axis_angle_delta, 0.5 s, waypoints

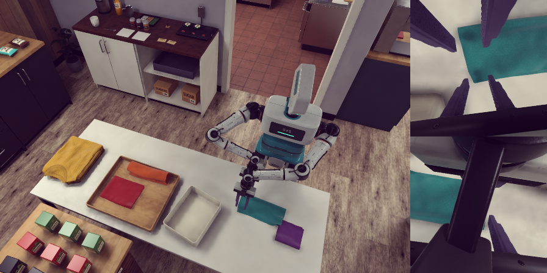R 419 -129 44, 50 2 -87, -2 -100 -3, 47. L 515 -127 40, 31 2 -95, 2 100 3, 46. Base. Camera 1354 -13 1721, -59 -25 -77, -39 92 -1

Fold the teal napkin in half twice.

right position: 0.6 -0.1 -2.3; rotation: 0.80 0.03 -0.60 0.1
left position: 0.1 -0.1 -2.3; rotation: -0.75 -0.32 0.58 0.1
base: 0.0 0.0 0.0
